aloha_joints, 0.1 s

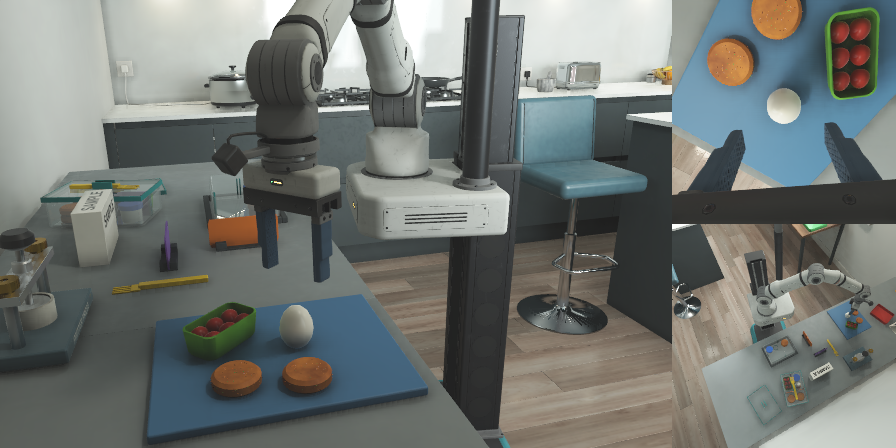R joints -69 49 68 1 63 19, 297 630 122, -1 0 -100, 77 -64 -1, 70. Torso joints 552. Base. Camera 291 1267 383, -7 -95 -32, -100 7 -2
[-1.207, 0.851, 1.187, 0.012, 1.104, 0.325, 0.63, 0.552, 0.000, 0.000, 0.000]

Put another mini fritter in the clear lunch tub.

[-1.245, 0.992, 0.930, -0.007, 1.219, 0.370, 0.64, 0.552, 0.000, 0.000, 0.000]
